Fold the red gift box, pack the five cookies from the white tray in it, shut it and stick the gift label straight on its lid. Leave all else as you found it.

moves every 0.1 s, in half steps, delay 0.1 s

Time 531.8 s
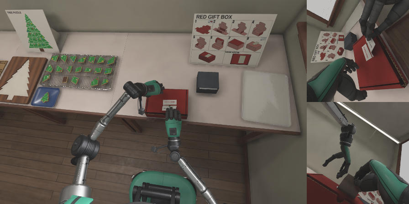C567 R495703322497537593499407537000t514543624i521554625m504554625r488547620l472551609e550718202 L472707348480593530404488474069t515495624i521411625m504411625r488410622l472409609e401678273

R500498502496500498500 L481502456
R500498502 L484504452
R500498504498500500500 L491506455
R500498504496500500500 L493508463
L497512476
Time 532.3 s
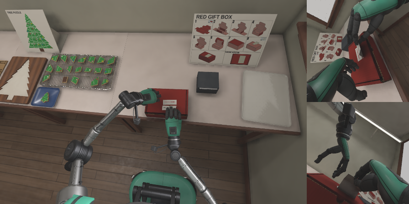C567 R495703323497540592499408540000t514543624i521554625m504554625r488547620l472551609e550718202 L468708337480593530404488474069t515495624i521411625m504411625r488410622l472409609e392682268

R500498500498500500500 L499514488
L500510496
hold
hold
hold
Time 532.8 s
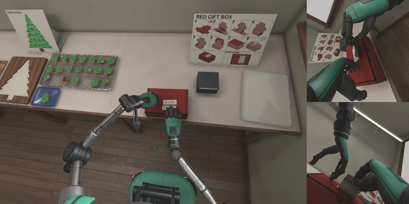C567 R495703323497541591499409541000t514543624i521554625m504554625r488547620l472551609e550718203 L468711335480593530404488474069t515495624i521411625m504411625r488410622l472409609e391684267

R500500500 L500500498
L498502498
L498504498
Rt502513495 L500504500
L500504500
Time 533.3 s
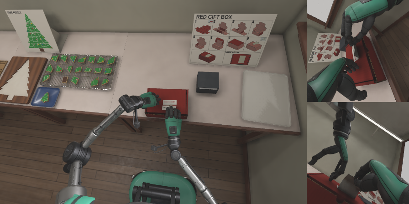C567 R495703323497541591499409541000t514543624i521554625m504554625r488547620l472551609e550718203 L467711335480593530404488474069t515495624i521411625m504411625r488410622l472409609e390684267

L500504498
L500504498
hold
L500504500
L500506500
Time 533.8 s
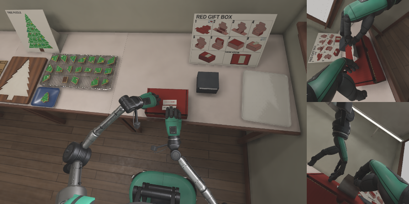C567 R495703323497541591499409541000t515543624i521554625m504553625r488547620l472551609e550718203 L468712335480593530404488474069t515495624i520411625m504411625r488410622l472409609e390684266

L498508500
Li501499500
L498506500
L500508498
Li501499500
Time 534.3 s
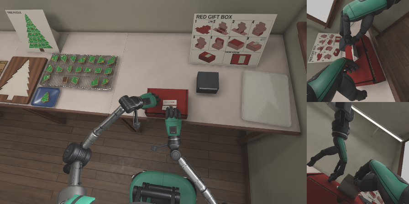C567 R495703323497541591499409541000t515543624i521554625m504553625r488547620l472551609e550718203 L468713335481593530404488474069t515495624i521411625m504411625r488410622l472409609e390685266

hold
hold
R500496500 Li502499500
hold
R500494500
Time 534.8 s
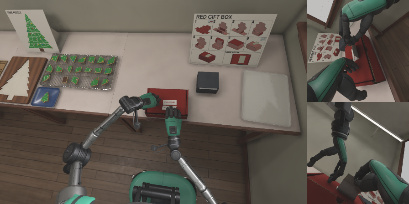C567 R495703323497541591499409541000t515543624i521554625m504553625r488547620l472551609e550718203 L468713335481593530404489474069t515495624i521411625m504411625r488410622l472409609e390685266

R500492500
R500490500
R500488502
R500488502
R500490502
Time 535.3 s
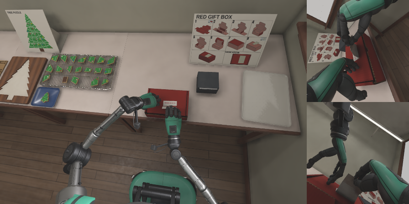C567 R495701324497541591499409541000t515542624i521554625m504553625r488547620l472551609e550718204 L468713335481593530404489474069t515495624i522411625m504411625r488410622l472409609e390685266

R500490500 Li500499500
R500494500 Li499499500
R500494502
R502494504 L498504502
R502494504
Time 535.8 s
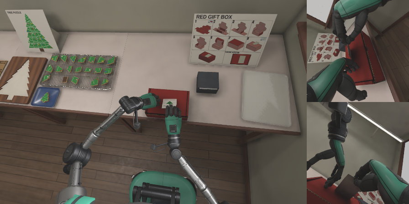C567 R495699324497541591499409541000t515543624i521553625m504553625r488547620l472551609e550718204 L468713334481593530404488475069t515495624i521410625m504411625r488410622l472409609e390685266

R500494504 L498504502500498502500i499500500
R500492504 Li499500501
R500490502
R500492502
R500494504
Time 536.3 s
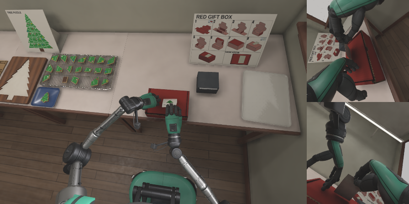C567 R496697324497541591499409541000t515543624i521553625m504553625r488547620l472551609e550718205 L468713335481593530404488474069t515495624i521411626m504411625r488410622l472409609e390685266

R500494504
R500494502
R500494502 Li500500499
R500492504
R500494504
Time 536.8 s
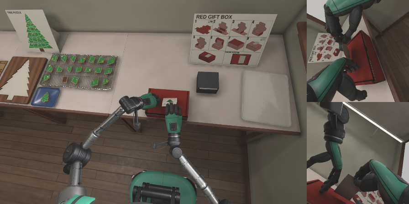C567 R496695325497541591499409541000t515543624i521553625m504553625r488547620l472551609e550718207 L468713335480593530404488474069t515495624i521410625m504411625r488410622l472409609e390685266

R498494504
hold
Li501501500
hold
hold
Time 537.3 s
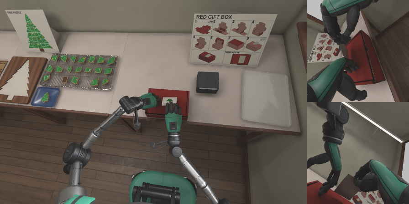C567 R496694326497541591499409541000t515543624i521553625m504553625r488547620l472551609e550717207 L468713335480593530404488474069t515495624i521410625m504411625r488410622l472409609e390685266

R501500506 L498498500498502502500
R500500514500502500500 L496490500498504504500i500502501
R499502522500504500500 L494484503500506504500
R499502526500504500500 L495480507500506502500i499500500
R499502524500504500500 L496480515i500499500
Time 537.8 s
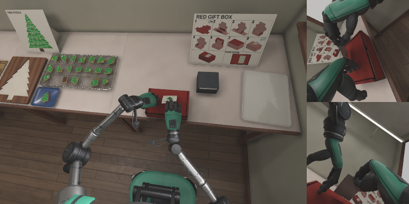C567 R496695330499541591500409541000t515543624i521553625m504553625r488547620l472551609e548718210 L467710336480593531404486477069t515495624i521412626m504411625r488410622l472409609e390683267

R500504520500506500500 L499484522
R500506514t502512495i500490495m500495497 L499490528
R499508510500504500500 L500492532
R500512504 L502492532
R500518498 L504492530
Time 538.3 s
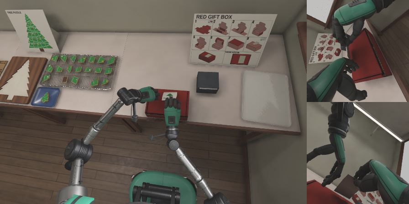C567 R496696334502541591502409541000t515542624i522553624m504553625r488547620l472551609e545718213 L466708342480593530403486478069t515495624i521411626m504411625r488410622l472409609e393681269

R501520492 L507494525
R498518486 L515494520
R498518484 L520494518
R498518484 L526494517
R498518486 L530496515
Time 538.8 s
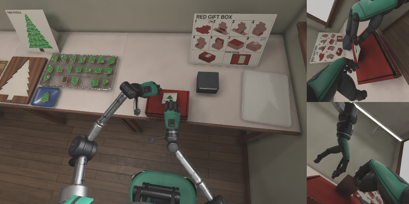C567 R495702330502541591501409541000t515542624i522552624m504553625r488547620l472551609e545719209 L471706349480593530403486478069t515495624i521411626m504411625r488410622l472409609e401677273

R498518486 L529498511
R501520488 L529498507
R501520490 L527498503
R499516494 L526502501
R498510496 L528504499
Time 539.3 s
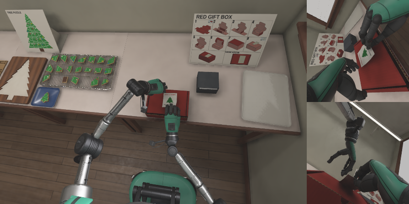C567 R495707328502541591502409541000t515542624i522552624m504553625r488547620l472551609e546719206 L478706351480593530404486478069t515495624i521411626m504411625r488410622l472409609e408676275

R500506498 L530504498
R500502498 L530504496
L529504492
L527504491e512494503
L521504491
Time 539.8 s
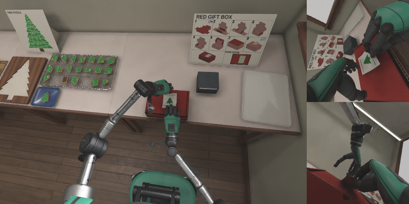C567 R495708327502541591502409541000t515542624i522552624m504553625r488547620l472551609e546719206 L486707349479593530404486478069t515495624i521411626m504411625r488410622l472409609e413675275

L515502492
hold
hold
L500498500
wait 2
R500498500500504500500
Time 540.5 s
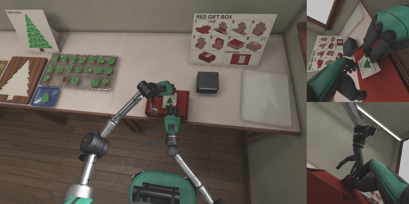C567 R495708327502541591502409541000t515542624i522552624m504553625r488547620l472551609e546719206 L488708348480593531403486478069t515495624i521411626m504411625r488410622l472409609e414675275

R498498502500506502500
R496498502500506502500
R496498502500506502500
R498498502500506502500
R500498502500506502500
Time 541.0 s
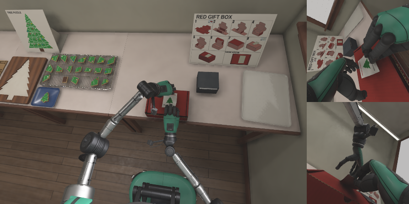C567 R495707328506541591505409540000t515542624i522552624m504553625r488547620l472551609e542720206 L488708348480593531403486478069t515495624i521411626m504411625r488410622l472409609e414675275

hold
hold
hold
R500500498 L500502498
R500504498 L502504496
R500506498 L501508494
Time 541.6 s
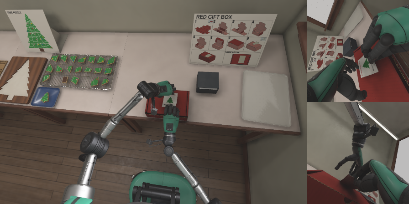C567 R495708328508541591506409540000t515542624i522552624m504553625r488547620l472551609e541720207 L488708348480593530403486478069t515495624i521411626m504411625r488410622l472409609e414675275

R500508498 L499508494
R500508498 L497508494
R500506498 L499506492
R500504498 L499508492
L499508494
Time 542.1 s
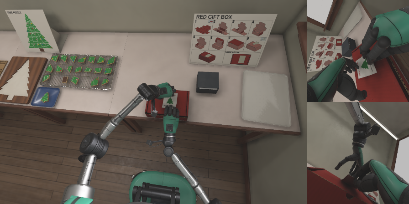C567 R495710328508541591506409540000t515542624i522552624m504553625r488547620l472551609e542720206 L488710346480593531403486478069t515495624i521411626m504411625r488410622l472409609e413677275

R500500500 L500506498
L500504498
L500504500
L500506500
L500506500
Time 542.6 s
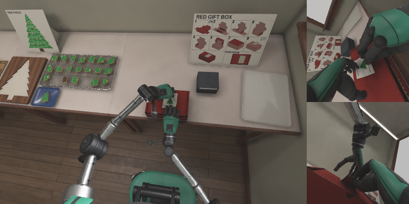C567 R495710328508541591506409540000t515542624i522552624m504553625r488547620l472551609e542720206 L488712346480593531403486478069t515495624i521411626m504411625r488410622l472409609e412678274

hold
L498506500500500500500
L498508500
L498510500
L498512500
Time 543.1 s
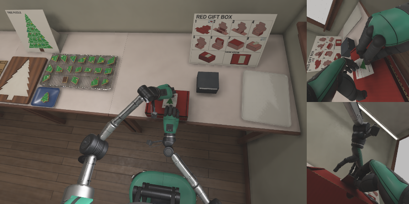C567 R495710328508541591506409540000t515542624i522552624m504553625r488547620l472551609e542720206 L488712346481593531403487478069t515495624i521411626m504411625r488410622l472409609e412679274

L498514500
L498516500
Rt503513496i498491497m501494497 Li501498500
L496518502
R500500502 L498500502500500502500i501497500
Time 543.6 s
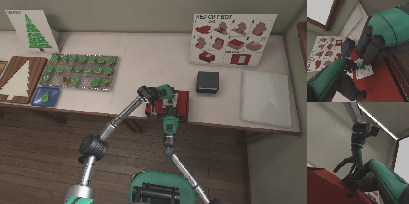C567 R495709327508541591506409540000t515542624i521552625m504553625r488547620l472551609e542720206 L488712346482593531403489478068t515495624i520412625m504411625r488410622l472409609e412679274

hold
Li501498500
hold
hold
Li501500500
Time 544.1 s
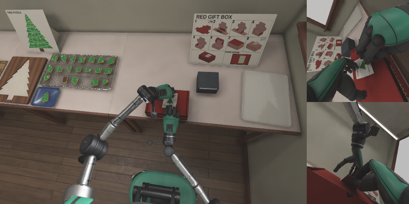C567 R495710328508541591506409540000t515542624i520552625m504553625r488547620l472551609e542720206 L488712346481593532403488478069t515495624i521410625m504411625r488410622l472409609e412679274

Rt501507498i500495499m500497499 L498504500498500502500
R500498500t501500500i500499500m500499500 L498506500i501501500
R502496500t500499500i500501500m500501500r500501500l500501500 L498508500
R502496500t500499500i500502500m500502500r500502500l500502500 L498510500
R500496500t500498500i500503500m500503500r500503500l500503500 L498512500
Rt499498500i500503500m500503500r500504500l500504500 Li501501500
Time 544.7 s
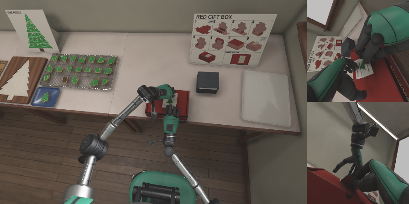C567 R495709328508541591506409540000t516540625i520554625m504554625r488548620l472552609e542720206 L488712346482593531403488478069t515495624i521410625m504411625r488410622l472409609e412679274

Rt499490499i500509500m500508500r500511500l500510500
Rt499487498i500510500m500509500r500515501l500513500
Rt499488498r500513501 L496510500
Rt499492498r500507501l500506500
Li501501501
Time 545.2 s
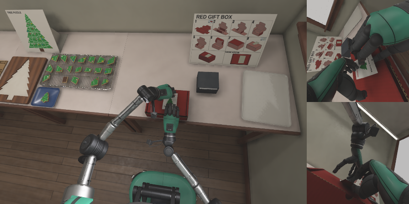C567 R495709328508541591506409540026t515524623i520565625m504565625r488565621l472567609e541720206 L488712346482593531403489478069t515495624i521411625m504411625r488410622l472409609e412679274

Rt500499500
Rt500502500
Rt500503500 Li502501501
Rt500504500
Rt500504501 Li502500500
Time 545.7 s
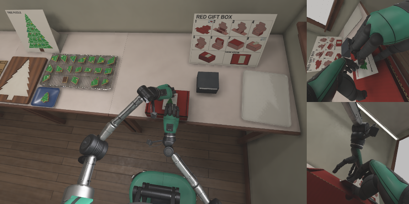C567 R495709328508541591506409540026t515525623i520565625m504565625r488565621l472567609e542720206 L488712346482593532403489478069t515495624i521411626m504411625r488410622l472409609e412679274

Rt500504501
Rt500503501
L498514500
Rt500502500 L498516500
L498518500
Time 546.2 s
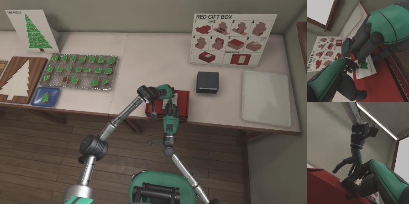C567 R495709327508541591506409540022t515529625i520565625m504565625r488565621l472567609e542720206 L488712346482593532403489478069t515495624i521411625m504411625r488410622l472409609e412679274

L498520500
hold
Rt501500500
Rt501499500 Li503499501
Li503498501
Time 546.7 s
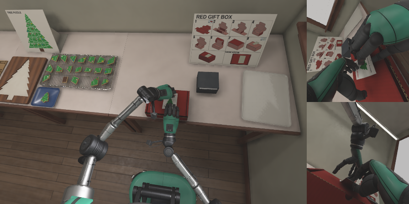C567 R495709327508541591506409540021t515530624i520565625m504565625r488565621l472567609e542720206 L489713346483593532403490478068t515495624i520412625m504411625r488410622l472409609e412679274

hold
Rt501499500 Li504497500
R500502502498500500500
R500502500496500500500
R500500496494500501500 Li504497500
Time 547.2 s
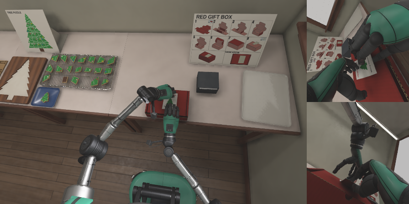C567 R495709327508542591506409541022t515528624i520565625m504565625r488565621l472567609e541720206 L488713346483593532403490478068t515495624i521412625m504411625r488410622l472409609e412679274

R499498494494500501500
R497498494494500501500
R497498492492500501500 Li503496500
R497498492492500501500
R497498490494500501500t500502499 Li503495500
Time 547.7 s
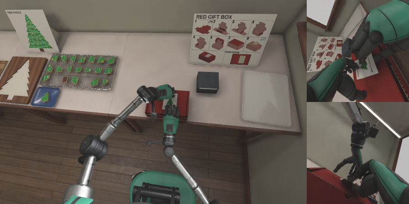C567 R495709326508547588507412547023t515527625i520565625m504565625r488565621l472567609e541721205 L489712346483593532403490478068t515495624i522412625m504411625r488410622l472409609e412679274

R497496490494500503500
R499498494492500501500t500501500
R502500498492500501500
R502500498494500501500
R502500496494500501500
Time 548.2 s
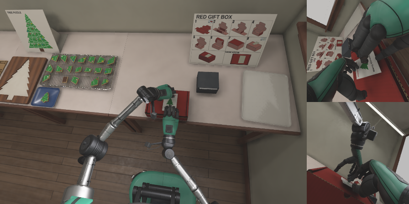C567 R494708324507552585508414551021t515529624i520565625m504565625r488565621l472567609e540721203 L488712346483593532403490478069t515495624i521411625m504411625r488410622l472409609e412679274

R500500498494500501500t500499500
R500500500496500500500 Li502496501
hold
R502502502
Li502495500
hold
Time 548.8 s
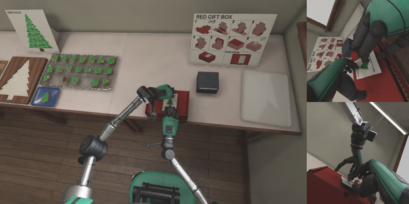C567 R494708323507554584508416554022t515528624i520565625m504565625r488565621l472567609e541721203 L488712346483593532403490478069t515495624i521412626m504411625r488410622l472409609e412679274

hold
Li503494499
hold
R501504506
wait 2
R502502504
hold
R502502502 L498518502
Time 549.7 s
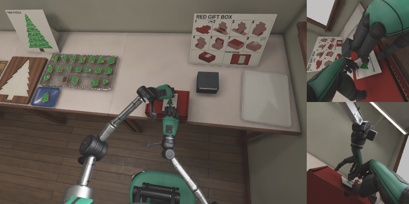C567 R494708323507554584508416554022t515528624i520565625m504565625r488565621l472567609e541721203 L488712346483593532403490478069t515495624i521411625m504411625r488410622l472409609e411679274

R499502492 L498514502497500508500
R500500480 L498508502
R502496464 L498504502
R502492451 L500500500
R505494445498496500500 L500494498498498504500
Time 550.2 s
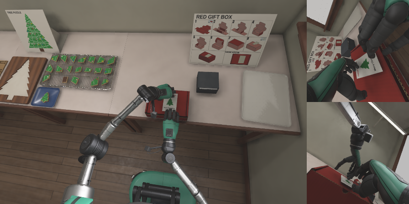C567 R494707316507554584508416554022t515528624i520565625m504565625r488565621l472567609e543721198 L488712346481593531403487478070t515495624i522409625m504411625r488410622l472409609e412678274

R512494446498492498500 L499490494i501497500
R522494447498488498500 L498488486i499501500
R528492450498488498500 L495490476i498504500
R532492452498488498500 L496496470i498504500
R535490454498486498500 L497502472i499503500
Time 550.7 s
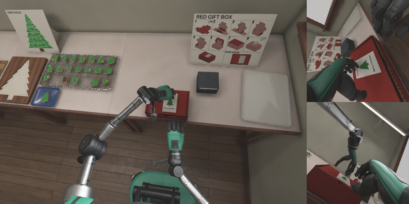C567 R500706302499556583501417556022t515528624i520565625m504565625r488565621l472567609e556716186 L487710342479593531404486477070t515495624i522409625m504411625r488410622l472409609e410679274

R541488459498486498500 L497508478
R546488466498488498500 L498510484
R539492475498490498500 L497512492
R528494483498494498500 L498512498
R515496492 L498510500
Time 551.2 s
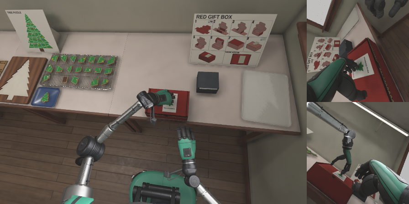C567 R509703294492557581494418557022t515528624i520565625m504565625r488565621l472567609e571705179 L487712338479593530404486477069t515495624i521411625m504411625r488410622l472409609e407681272

R504498498500500500500 L498510500
L498512500
L498514500
hold
hold
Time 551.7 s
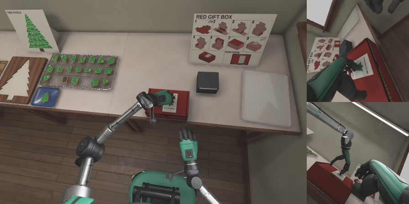C567 R510703293492558581494418557022t515528624i520565625m504565625r488565621l472567609e574703177 L487713338481593531403487478069t515495624i520411625m504411625r488410622l472409609e407682272

Li501499501
L498512502
L498508502i502499501
L498502500
L500496500498500504500i502498500
L502492496
L500486486
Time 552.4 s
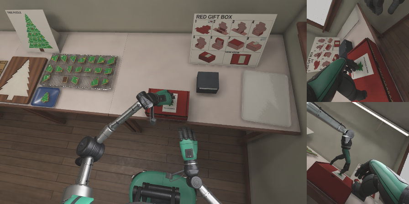C567 R510703293492558581494418557022t515528624i520565625m504565625r488565621l472567609e574703178 L487712338479593530404486478070t515495624i522410626m504411625r488410622l472409609e407681272

L497484478i500501499
L495490472i499501499
L494498470i499501500
L494506470
L497510474
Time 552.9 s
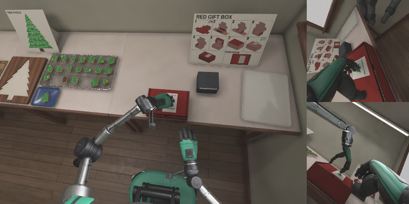C567 R510703293492558581494418557022t515528624i520565625m504565625r488565621l472567609e574703178 L486710331479593531404486478069t515495624i521411625m504411625r488410622l472409609e403683271

L498512484
L499512494
L500512498
L500512500
L500512500
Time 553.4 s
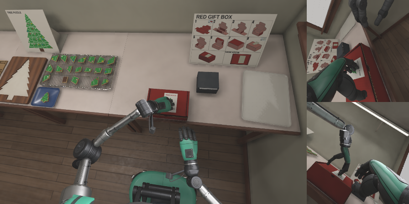C567 R510703293492558581494418557022t515528624i520565625m504565625r488565621l472567609e574703178 L486713328479593531404486478069t515495624i521412625m504411625r488410622l472409609e402684270

L498514500
L498514502i501498500
hold
Li502497500
hold
Li502496500
Li502496500
hold
